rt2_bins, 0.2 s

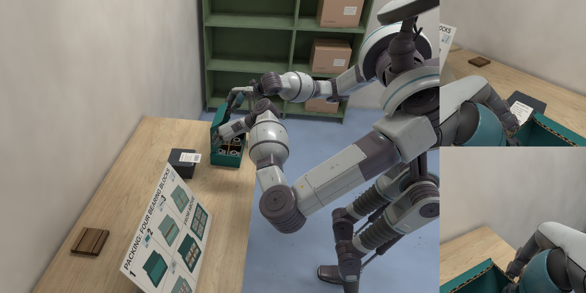R 677 -289 158, 49 38 -78, 61 -79 0, 2, tips 23 47 154, 31 72 157, 5 66 154. L 685 -65 158, 45 -41 -79, -68 -74 0, 2, tips 22 -47 153, 31 -72 156, 5 -66 153. Base. Camera 493 1080 1018, 13 -78 -61, -99 -16 -1

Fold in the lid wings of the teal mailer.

0 124 133 127 128 128 128 253 128 127 128 128 129 128 128 129 128 124 123 128 128 128 128 252 128 129 128 127 127 129 128 127 128 128 128 128
